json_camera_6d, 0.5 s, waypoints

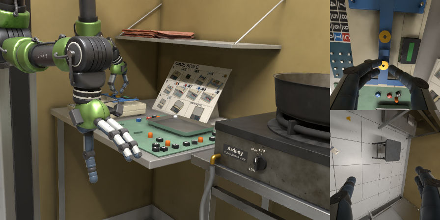R -112 114 734, 41 89 -19, 64 -43 -63, 126, tips 0 -75 146, 12 74 147, -12 74 147. L -238 -98 1811, -5 98 21, 78 -10 61, 14, tips 0 15 144, 12 -15 145, -12 -18 145. Base. Camera 423, 5 -98 -21
{"right": {"position": [-0.112, 0.114, 0.734], "rotation": [0.649, -0.134, 0.749, 0.643, -0.430, -0.634], "gripper": 0.126, "thumb": [0.000, -0.075, 0.146], "index": [0.012, 0.074, 0.147], "middle": [-0.012, 0.074, 0.147]}, "left": {"position": [-0.238, -0.098, 1.811], "rotation": [-0.620, -0.194, 0.760, 0.783, -0.098, 0.614], "gripper": 0.014, "thumb": [0.000, 0.015, 0.144], "index": [0.012, -0.015, 0.145], "middle": [-0.012, -0.018, 0.145]}, "base": [0.000, 0.000, 0.000]}

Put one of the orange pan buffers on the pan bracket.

{"right": {"position": [-0.112, 0.115, 0.733], "rotation": [0.649, -0.135, 0.749, 0.643, -0.429, -0.635], "gripper": 0.126, "thumb": [0.000, -0.075, 0.146], "index": [0.012, 0.074, 0.147], "middle": [-0.012, 0.074, 0.147]}, "left": {"position": [-0.187, -0.099, 1.777], "rotation": [0.005, -0.216, 0.976, 0.995, 0.095, 0.016], "gripper": 0.029, "thumb": [0.000, 0.024, 0.145], "index": [0.012, -0.023, 0.147], "middle": [-0.012, -0.022, 0.146]}, "base": [0.000, 0.000, 0.000]}
